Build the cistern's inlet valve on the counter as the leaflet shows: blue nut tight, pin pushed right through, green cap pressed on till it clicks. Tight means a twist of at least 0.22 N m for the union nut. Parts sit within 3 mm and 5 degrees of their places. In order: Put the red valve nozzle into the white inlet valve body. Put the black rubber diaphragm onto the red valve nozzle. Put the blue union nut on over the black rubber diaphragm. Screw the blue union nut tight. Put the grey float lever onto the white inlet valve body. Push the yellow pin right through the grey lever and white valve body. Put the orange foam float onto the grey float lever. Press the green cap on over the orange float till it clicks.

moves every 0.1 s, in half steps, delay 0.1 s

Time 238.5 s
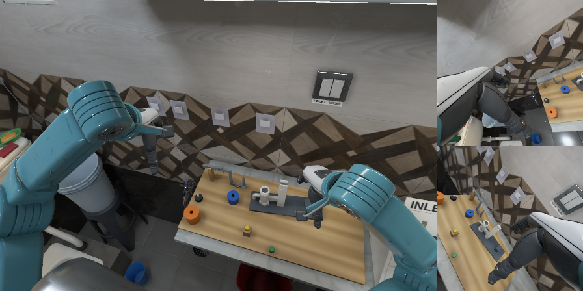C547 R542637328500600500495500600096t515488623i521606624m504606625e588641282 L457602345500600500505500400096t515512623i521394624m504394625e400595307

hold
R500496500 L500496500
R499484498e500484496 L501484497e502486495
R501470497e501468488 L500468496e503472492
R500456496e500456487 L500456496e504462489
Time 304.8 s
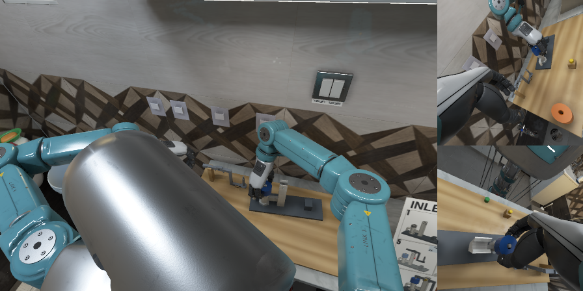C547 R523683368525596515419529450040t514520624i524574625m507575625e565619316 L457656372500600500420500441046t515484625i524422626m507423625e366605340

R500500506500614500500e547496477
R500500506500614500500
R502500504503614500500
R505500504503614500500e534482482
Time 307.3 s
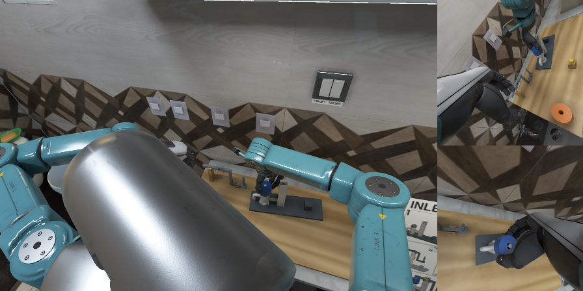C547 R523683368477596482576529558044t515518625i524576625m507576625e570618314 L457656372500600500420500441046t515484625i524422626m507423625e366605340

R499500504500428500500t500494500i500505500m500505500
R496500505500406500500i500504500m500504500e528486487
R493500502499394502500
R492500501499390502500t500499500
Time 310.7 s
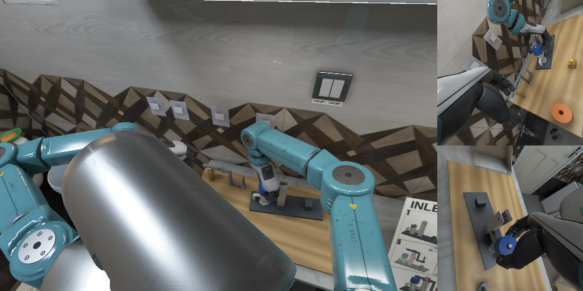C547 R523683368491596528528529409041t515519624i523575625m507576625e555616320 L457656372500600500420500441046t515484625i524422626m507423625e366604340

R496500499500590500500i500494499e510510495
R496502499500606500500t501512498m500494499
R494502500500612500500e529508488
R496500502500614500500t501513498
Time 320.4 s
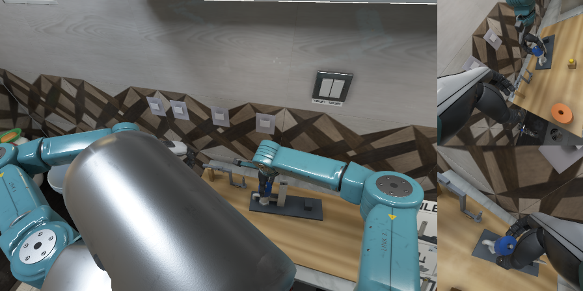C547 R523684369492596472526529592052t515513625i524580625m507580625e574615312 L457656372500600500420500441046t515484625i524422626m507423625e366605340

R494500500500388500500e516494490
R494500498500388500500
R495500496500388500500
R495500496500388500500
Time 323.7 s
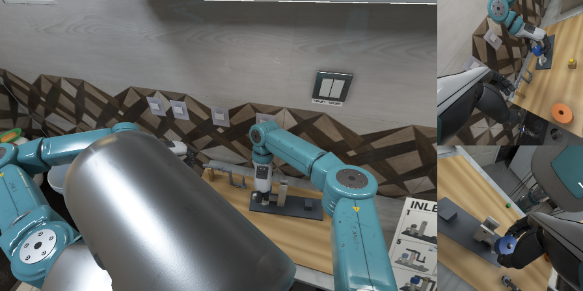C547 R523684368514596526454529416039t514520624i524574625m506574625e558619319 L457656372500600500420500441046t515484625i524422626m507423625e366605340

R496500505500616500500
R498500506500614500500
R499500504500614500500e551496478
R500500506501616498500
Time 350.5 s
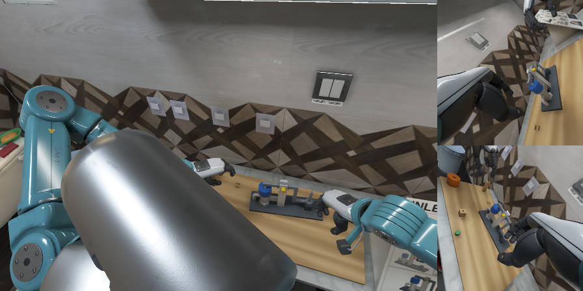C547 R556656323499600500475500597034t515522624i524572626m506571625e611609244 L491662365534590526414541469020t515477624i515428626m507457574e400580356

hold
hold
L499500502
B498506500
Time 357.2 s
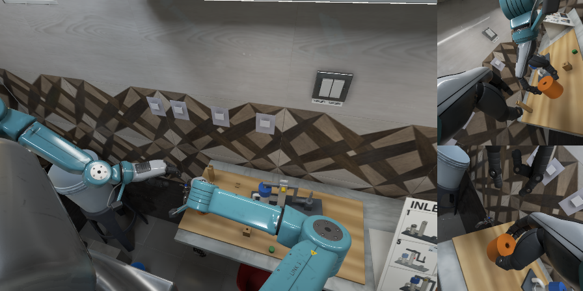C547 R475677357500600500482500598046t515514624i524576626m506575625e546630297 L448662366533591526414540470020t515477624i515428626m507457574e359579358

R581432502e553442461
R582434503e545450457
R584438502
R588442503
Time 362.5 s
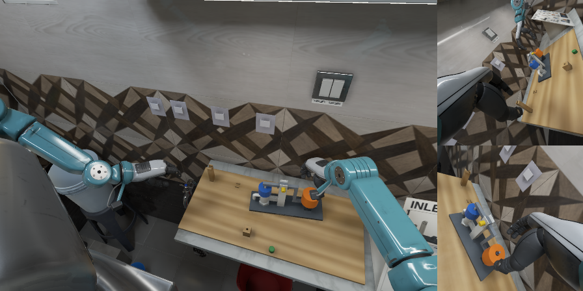C547 R553665354502600501479500598065t515507625i524587626m506587625e567615259 L448662366533591526414540470020t515477624i515428626m507457574e359579358

R434538436499490502500
R435556438499490502500
R438564440499492502500
R440564442500492503500
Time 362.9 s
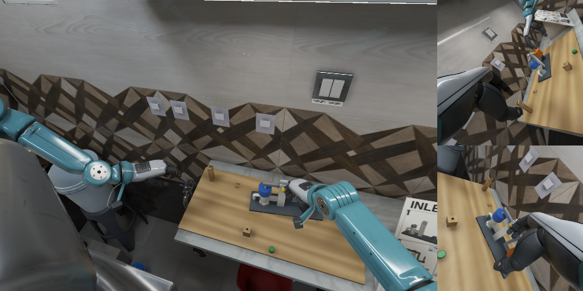C547 R540676340502600500472500596065t515507625i524587626m506587625e568615250 L448662366533591526414540470020t515477624i515428626m507457574e359579358

R438564440500490503500
R439564439499490502500
R446562447499492502500
R458558460
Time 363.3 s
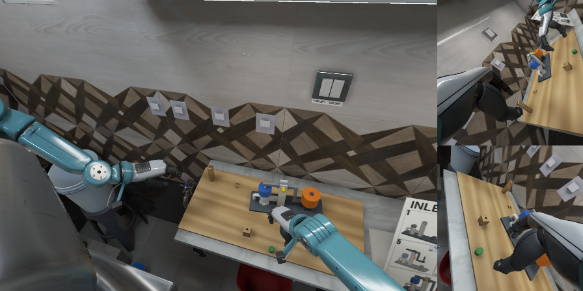C547 R527689328500600500466500594065t515507625i524587626m506587625e567618244 L448662366533591526414540470020t515477624i515428626m507457574e359579358

R474548478499496502500
R488536492
R498520499500500500500
hold
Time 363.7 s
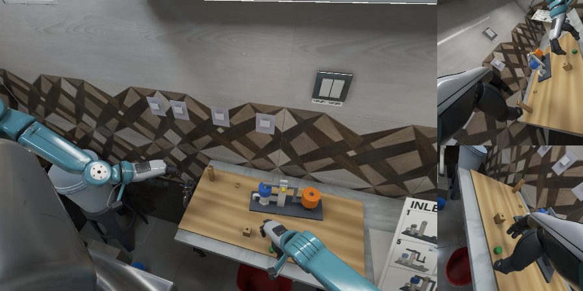C547 R524697325500600500465500594065t515507625i524587626m506587625e567621245 L448662366533591526414540469020t515477624i515428626m507457574e359579358

hold
hold
R502510501t500505500i500496500m500494500
R502520501t500511500i500490500m500489500
R501528498t500511500i500489500m500488500
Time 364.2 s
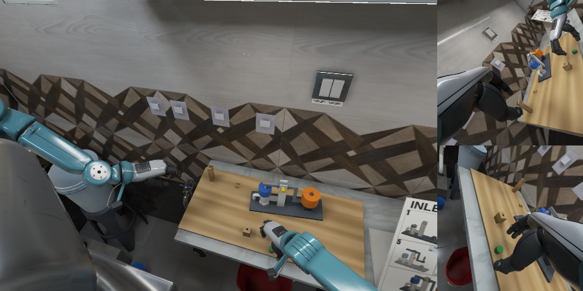C547 R524699325500600500465500594060t515509625i524585626m506584625e566622245 L448662366533591526414540470020t515477624i515428626m507457574e359579358

R501530498t500511500i500489500m500488500
R500524500t500510500i500487500m500489500
R500516500t500510500i500494500m500495500
Rt500503500i500494500m500496500
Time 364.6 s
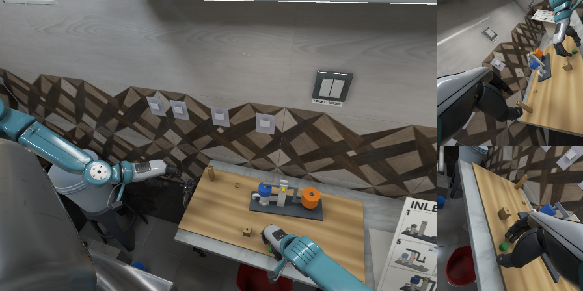C547 R524704325500600500465500594035t515521625i524572626m506570626e566624246 L448662366533591526414540470020t515477624i515428626m507457574e359579358

R500502500t500504500
R500500500t500503499i500495499m500496499
Rt500502500i500499500m500499500
Rt500503500i500496500m500497500
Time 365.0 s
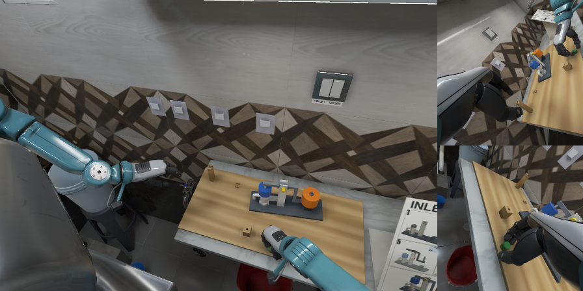C547 R524705325500600500465500594023t515527624i524565625m506566625e566625246 L448662366533591526414540470020t515477624i515428626m507457574e359579358

Rt500504500i500495500m500496500
R502500501499500502500t500505500i500494500m500495500
Rt500505500i500494500m501495500
Rt500505500i500494500m501495500
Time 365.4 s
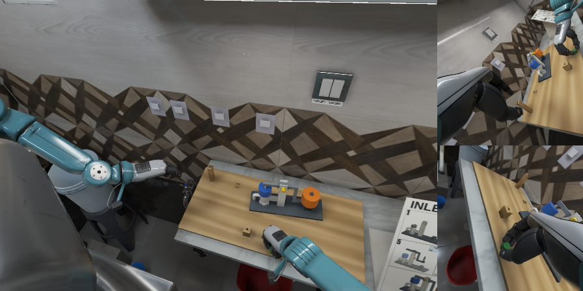C547 R524705325499600499465500594013t515532625i524560626m506561625e566625246 L448662366533591526414540470020t515477624i515428626m507457574e359579358

Rt500500499i500499500m500495500
R498496499t500505499i499497499m500498499
R500480500t501513496i499494497m499496497
R506458505t502519494i498491497m499494496e507474495
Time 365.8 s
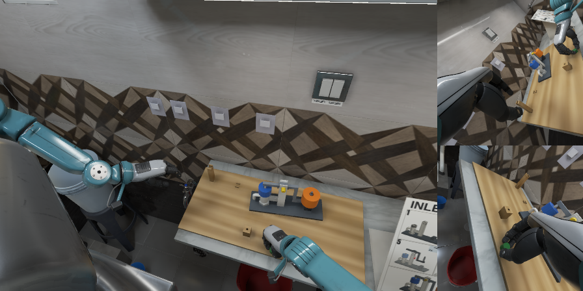C547 R524704325499600499465500594011t515532625i524558626m507559626e566624246 L448662366533591526414540469020t515477624i515428626m507457574e359579358

R526442525500504500500t502515495i499493497m499495497e508468499
R545434545500506500500i498492498m500494498
R562436560500508500500i498492497
R568444568500510500500
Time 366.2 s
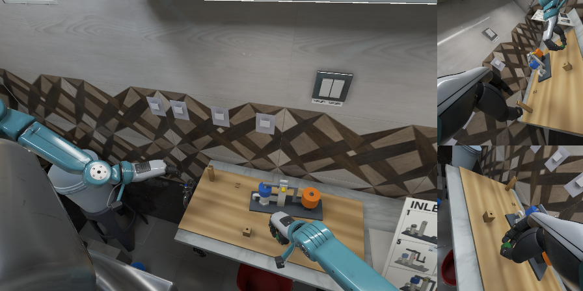C547 R533690333499600500469500595009t516534624i524558626m506559625e567618248 L448662366533591526414540469020t515477624i515428626m507457574e359579358

R571448571500510500500t501515495i498491496m500492496
R572448569500510500500t501517494i498490496
R574446570501510498500t501519493i498489496m499491496
R573448572501510498500
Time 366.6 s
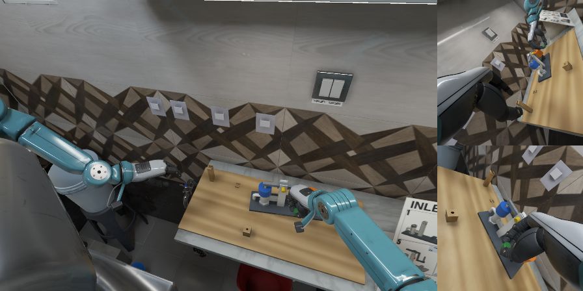C547 R548678349499600500476500597008t515534624i524557625m506559625e567617256 L448662366533591526414540469020t515477624i515428626m507457574e359579358

R565460568501510498500
R558476559501508498500m500491496
R536502535500506497500
R515522513e497502516
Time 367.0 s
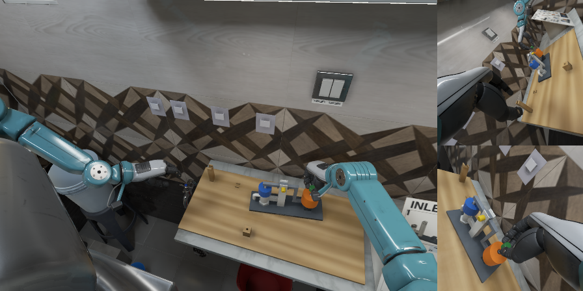C547 R559673360499600500481500598008t515535624i524557625m506559625e566618265 L448662366533591526414540469020t515477624i515428626m507457574e359579358

R504522501
hold
hold
hold
R498502499502500501500t502523491i497488495m500489494
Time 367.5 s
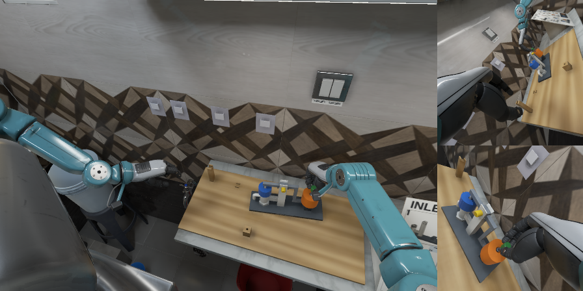C547 R560676361500600500482500598008t515535624i524557625m506559625e565618267 L448662366533591526414540470020t515477624i515428626m507457574e359579358

R497504497503500503500m500488494
R497508497505500504500t502524490i497487495
R498512496
R500512497
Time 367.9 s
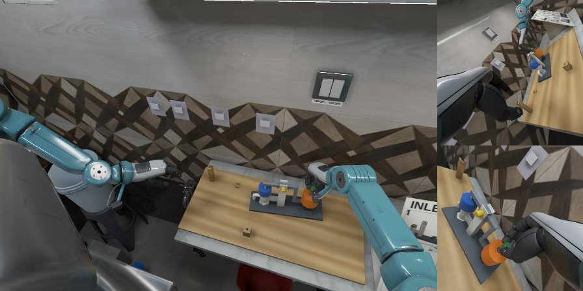C547 R559677361498600502482498598008t515535624i524556625m507559625e565619265 L448662366533591526414540470020t515477624i515428626m507457574e359579358

R498510499
R498510499
R500512500
R500512500
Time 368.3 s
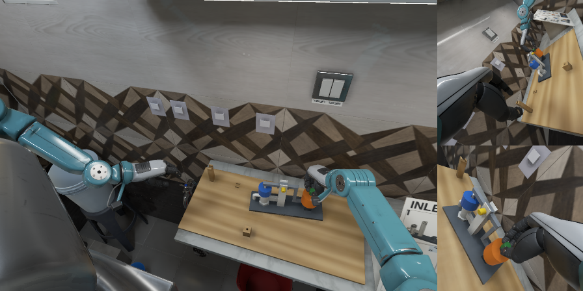C547 R559679360498600502482498598008t515535624i524556625m507559625e565620265 L448662366533591526414540469020t515477624i515428626m507457574e359579358

R500510500
R498510499
R498514499500500500500
R501514498
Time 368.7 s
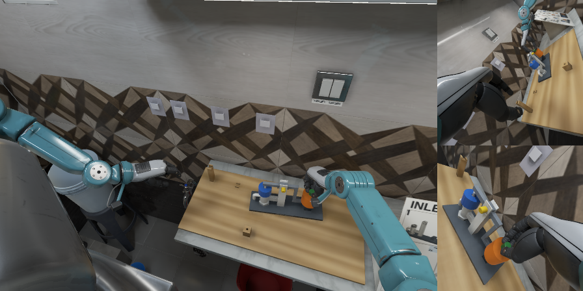C547 R559681360498600503482497598008t515535624i524556625m507559625e565620265 L448662366533591526414540470020t515477624i515428626m507457574e359579358

hold
hold
R502500501500500500500
hold
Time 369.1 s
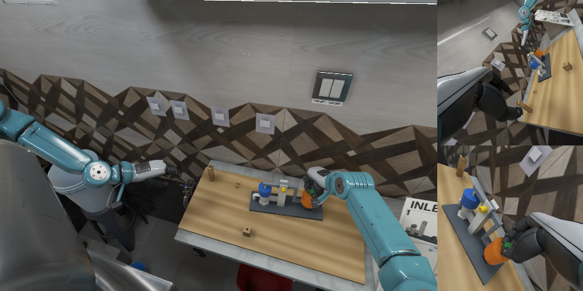C547 R559681360498600503482496598008t515535624i524556625m507559625e565621265 L448662366533591526414540470020t515477624i515428626m507457574e359579358

hold
R500502500
hold
R500504500t502516495i498492497m499491496
R500510497499500502500t501504499i500498499m500498499
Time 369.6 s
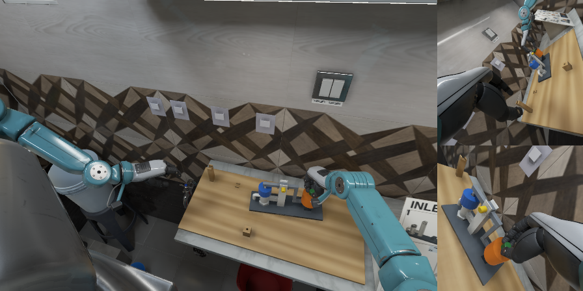C547 R560681361498600503482496598008t515535624i524556625m507559625e565621265 L448662366533591526414540470020t515477624i515428626m507457574e359579358

R500514497t500499500i500501500m500501500
Rt500499500i500502500m500502500
R500512497497500500500t500499500i499502500m500502500
Rt500498500i500502500m500503500
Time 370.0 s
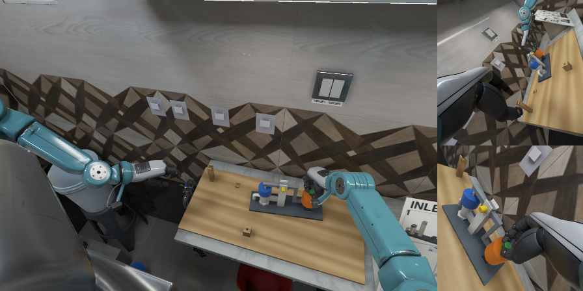C547 R560681360498600503482496598011t515533624i525558625m507561625e565621265 L448662366533591526414540470020t515477624i515428626m507457574e359579358

R501510498t500492500i500509500m500507500
R500508500t500486500i501515499m500512500
R500502500t500484501i500516500m500508501
R501486498t500485501i499513500m500506501
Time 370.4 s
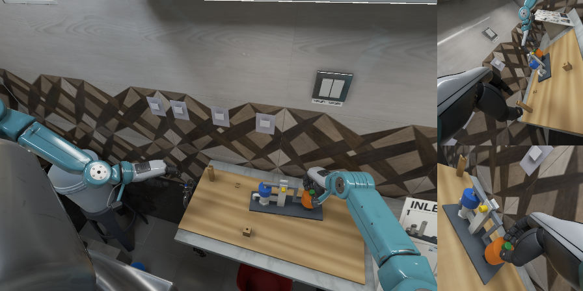C547 R559681360498600502482497598032t515524623i525572625m507570625e565621266 L448662366533591526414540469020t515477624i515428626m507457574e359579358

R502466494t501489501i499502501
R509442484t500501500i499497500m500501500
R516428469t500506500i500495500m500499500
R526424459
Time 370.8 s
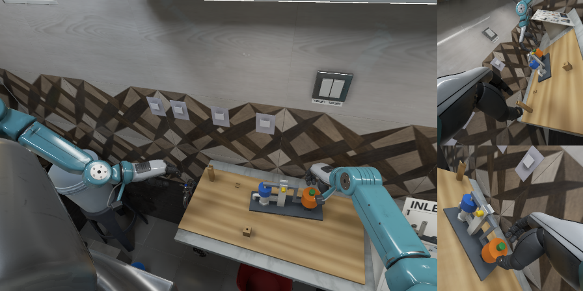C547 R561671357498600502482497598039t515518624i524573625m507573626e567617261 L448662366533591526414540470020t515477624i515428626m507457574e359579358

R529428451t500504500
R527434454500500500500
R522450463
R514480478
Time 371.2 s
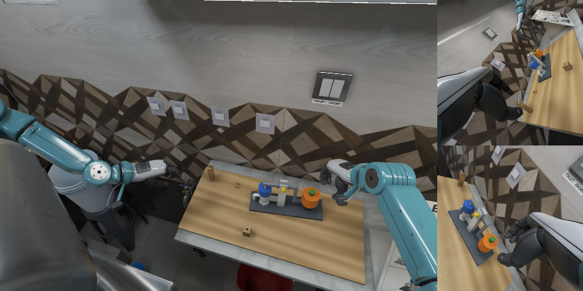C547 R567657348498600503482497598035t515522624i524572625m507572626e568611252 L448662366533591526414540470020t515477624i515428626m507457574e359579358

R508502491
hold
R500504500
hold
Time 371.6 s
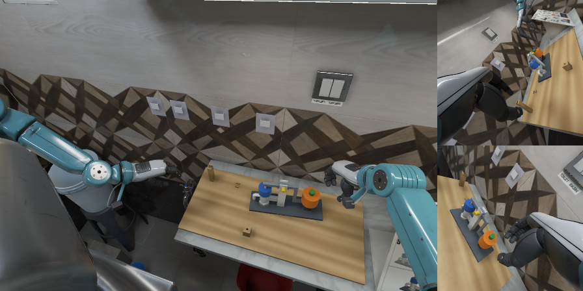C547 R568657346498600502482497598035t515522624i524572625m507572626e568611251 L448662366533591526414540470020t515477624i515428626m507457574e359579358

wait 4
R499502502
hold
R500500500
hold
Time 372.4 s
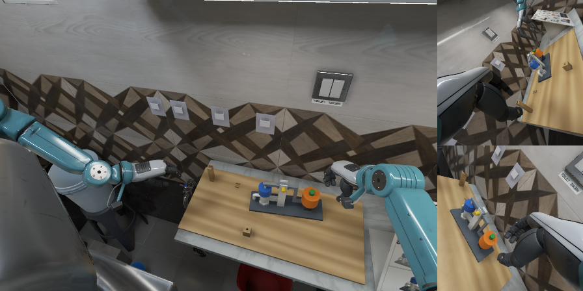C547 R568658347498600502482497598035t515522624i524572625m507572626e568611251 L448662366533591526414540470020t515477624i515428626m507457574e359579358

hold
hold
hold
hold
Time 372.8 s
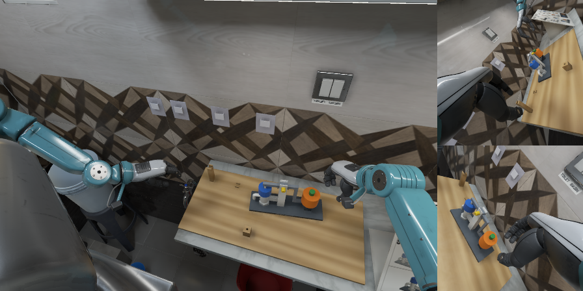C547 R568657346498600502482497598035t515522624i524572625m507572626e568611251 L448662366533591526414540470020t515477624i515428626m507457574e359579358

hold
hold
hold
hold
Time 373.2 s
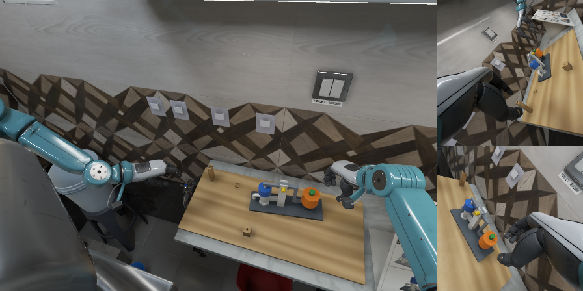C547 R568657346498600502482497598035t515522624i524572625m507572626e568611251 L448662366533591526414540470020t515477624i515428626m507457574e359579358

done
